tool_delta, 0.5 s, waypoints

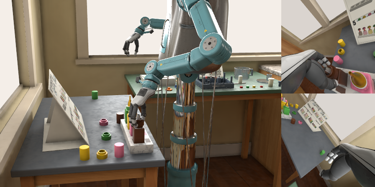R -55 310 2113, 0 100 0, -87 0 -49, 35, tips 16 22 124, 21 72 126, 4 72 125. L -5 461 1252, 0 100 0, 53 0 85, 53, tips 15 -13 124, 21 -81 126, 4 -81 125. Base. Camera 588, 0 26 96, 100 -1 0

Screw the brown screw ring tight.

R500500500500500500501t500499500 L501501500500500465499t500500500i500500500 B500500500
